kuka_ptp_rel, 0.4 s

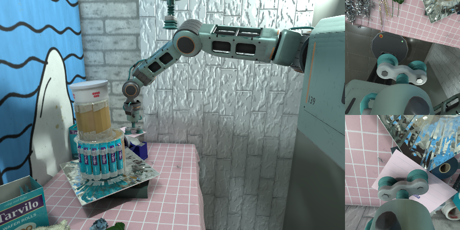R joints 102 12 -30 55 -37 -42 -101, 648 -454 144, 0 0 -100, 94 35 0, 0. L joints 152 -14 58 74 59 -70 0, 451 -83 541, 0 0 -100, 0 -100 0, 40. Torso joints 730. Camera 390 513 514, 9 -95 -28, -100 -10 0

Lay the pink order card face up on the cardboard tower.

R: PTP_REL {A1 -2.37, A2 -2.15, A3 -0.88, A4 -3.98, A5 -3.07, A6 -0.53, A7 -10.20}
L: PTP_REL {A1 -0.13, A2 0.09, A3 0.12, A4 0.16, A5 0.01, A6 0.23, A7 0.10}
SET_torso({t1 1.0})
